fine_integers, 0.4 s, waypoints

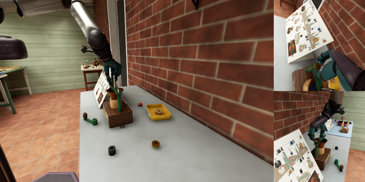R 470 -217 194, 0 0 -100, 91 42 0, 20, tips 16 28 124, 25 64 126, 6 62 125, -10 43 56, -22 42 51. Base. Camera 98 -793 348, 67 68 -31, 71 -71 -2
47001,-21728,19412,-16902,-26468,-31,2032,1639,2758,12396,2482,6364,12570,618,6215,12509,-1050,4334,5569,-2202,4204,5091,0,0,0

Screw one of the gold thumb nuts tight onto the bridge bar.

46850,-21634,19356,-27730,-14733,-53,551,1937,4740,11798,2215,5130,12210,591,5461,12238,-1070,4348,5561,-2159,4206,5091,-1,5,3
